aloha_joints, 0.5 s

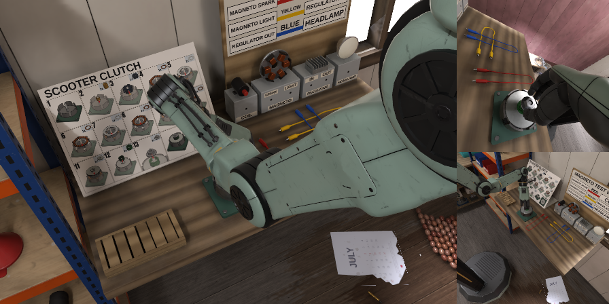R joints 7 29 62 -30 -114 125, 566 -166 106, 0 -1 -100, -74 -67 0, 36, tips 20 29 149, 30 83 150, 8 84 150, -13 49 79. Torso joints 833. Camera 30 248 856, 56 -41 -72, -65 -76 -6
[0.119, 0.498, 1.082, -0.525, -1.985, 2.175, 0.31, 0.020, 0.029, 0.149, 0.030, 0.083, 0.150, 0.008, 0.084, 0.150, -0.013, 0.049, 0.079, 0.833]

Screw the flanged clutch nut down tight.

[0.109, 0.460, 1.145, -0.566, -1.951, 2.059, 0.31, 0.019, 0.029, 0.149, 0.030, 0.084, 0.150, 0.008, 0.084, 0.150, -0.013, 0.049, 0.080, 0.833]
